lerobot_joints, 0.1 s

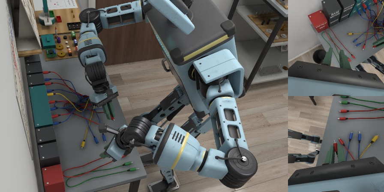R joints 104 15 -92 100 91 -61 -34, 394 88 71, -21 45 -87, 91 42 0, 11. L joints 99 79 -68 122 88 -65 1, 481 323 176, 36 -32 -87, -66 -75 0, 23. Torso joints 386. Base. Camera 668 898 1110, -32 -62 -72, -94 33 13
{"right_j1.pos": 104.3, "right_j2.pos": 15.1, "right_j3.pos": -92.0, "right_j4.pos": 100.4, "right_j5.pos": 91.3, "right_j6.pos": -61.2, "right_j7.pos": -33.7, "right_grip.pos": 10, "left_j1.pos": 98.5, "left_j2.pos": 78.8, "left_j3.pos": -67.7, "left_j4.pos": 121.6, "left_j5.pos": 88.0, "left_j6.pos": -65.3, "left_j7.pos": 0.6, "left_grip.pos": 21, "t1.pos": 386.1, "forward.pos": 0.0, "left.pos": 0.0, "turn_left.pos": 0.0}

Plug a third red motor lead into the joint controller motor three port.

{"right_j1.pos": 106.9, "right_j2.pos": 19.5, "right_j3.pos": -91.1, "right_j4.pos": 106.4, "right_j5.pos": 81.8, "right_j6.pos": -58.6, "right_j7.pos": -7.4, "right_grip.pos": 0, "left_j1.pos": 98.6, "left_j2.pos": 78.8, "left_j3.pos": -67.7, "left_j4.pos": 121.6, "left_j5.pos": 88.0, "left_j6.pos": -65.3, "left_j7.pos": 0.6, "left_grip.pos": 21, "t1.pos": 386.1, "forward.pos": 0.0, "left.pos": 0.0, "turn_left.pos": 0.0}
